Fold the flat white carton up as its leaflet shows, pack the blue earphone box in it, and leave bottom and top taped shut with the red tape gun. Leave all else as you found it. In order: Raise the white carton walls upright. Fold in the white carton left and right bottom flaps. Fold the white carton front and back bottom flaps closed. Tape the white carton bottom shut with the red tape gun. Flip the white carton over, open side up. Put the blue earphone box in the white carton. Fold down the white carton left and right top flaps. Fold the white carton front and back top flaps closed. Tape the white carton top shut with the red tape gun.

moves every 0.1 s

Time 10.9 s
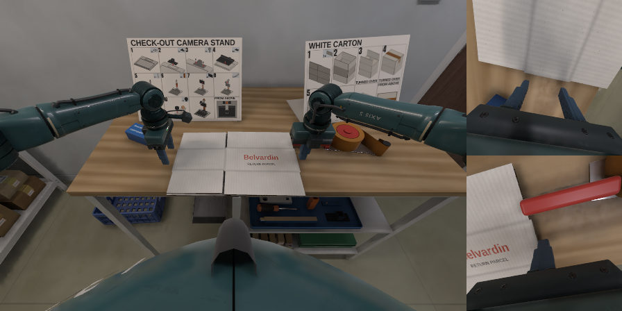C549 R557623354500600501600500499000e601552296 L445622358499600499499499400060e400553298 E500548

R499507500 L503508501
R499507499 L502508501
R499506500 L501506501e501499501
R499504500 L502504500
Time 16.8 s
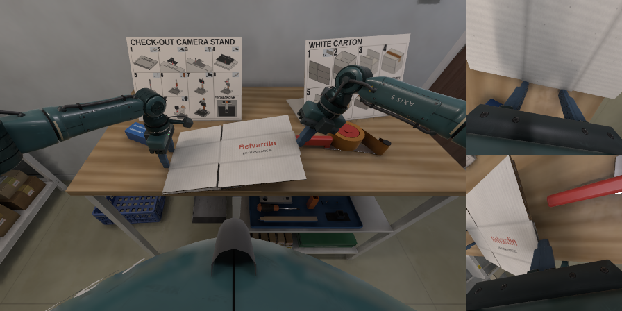C549 R549607354465594500594535499000e607551291 L444626358497600499499499400060e401553299 E500548

R486495499
R485496499500499504500
R484496499500499505500
R483496499
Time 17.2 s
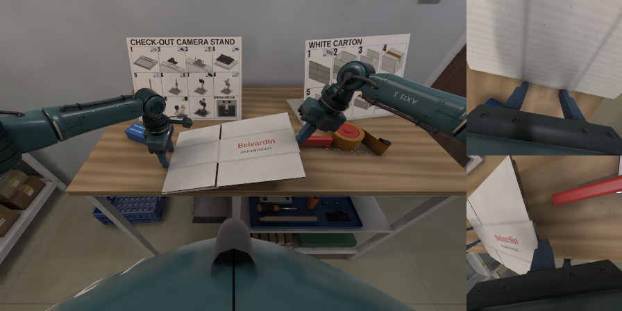C549 R548605354462593500593538499000e607551291 L443626358497600499499499400060e401553299 E500548

R482497499500500504500
R482497499500500505500
R488497500
R493496500500500502500
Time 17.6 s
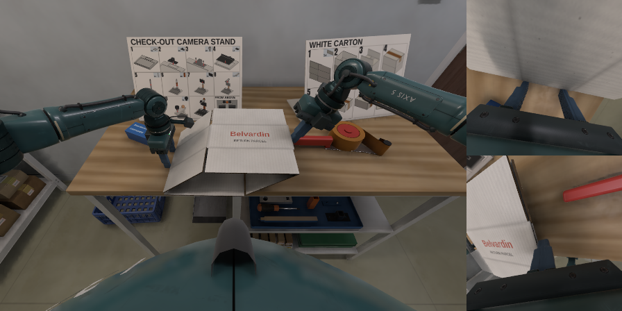C549 R544603354459591500591541499000e607551292 L445626358498600499499499400060e401553299 E500548

R493496500
R493496500
R493496500
R493497500
